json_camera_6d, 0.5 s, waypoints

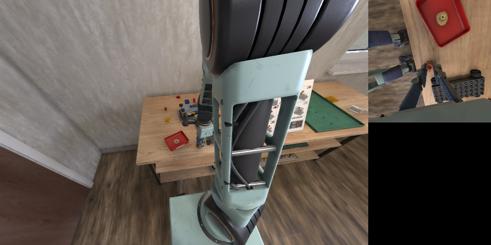R 85 114 665, 0 67 74, -26 -72 65, 20. Base. Head -8 48. Camera 605, 0 -67 -74
{"arm": {"position": [0.085, 0.114, 0.665], "rotation": [-0.967, 0.187, -0.175, -0.256, -0.717, 0.648], "gripper": 0.020}, "base": [0.000, 0.000, 0.000], "head": [-0.138, 0.836]}

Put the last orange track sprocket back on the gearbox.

{"arm": {"position": [0.085, 0.059, 0.648], "rotation": [-0.964, 0.195, -0.180, -0.265, -0.718, 0.643], "gripper": 0.011}, "base": [0.000, 0.000, 0.000], "head": [-0.136, 0.834]}
